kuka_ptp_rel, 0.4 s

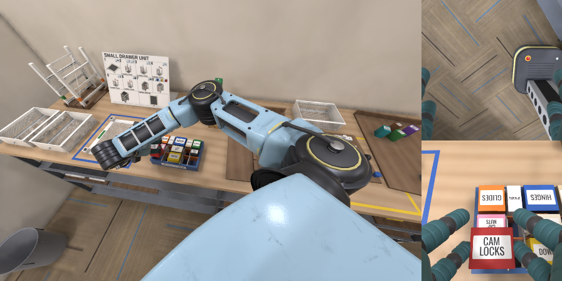R joints 83 9 -105 83 -130 102 39, 540 -99 911, 44 -56 -71, -78 -62 0, 40, tips 19 -28 131, 19 28 131, -19 27 131, -19 -27 131. L joints 3 104 18 105 -70 106 -70, 378 427 1142, 0 0 -100, 0 -100 0, 112, tips 19 66 131, 19 -66 131, -19 -66 131, -19 66 131. Torso joints 707. Base. Head -41 53. Camera 109 -47 1399, 45 -40 -80, -66 -75 0

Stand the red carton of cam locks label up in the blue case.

R: PTP_REL {A1 -1.05, A2 -0.59, A3 -0.68, A4 -1.08, A5 -0.64, A6 -0.87, A7 0.44}
R: GRIP(41.9)
R: SET_middle({middle_x 0.0, middle_y 2.0, middle_z 0.9})
R: SET_ring({ring_x 0.0, ring_y -2.1, ring_z 1.0})
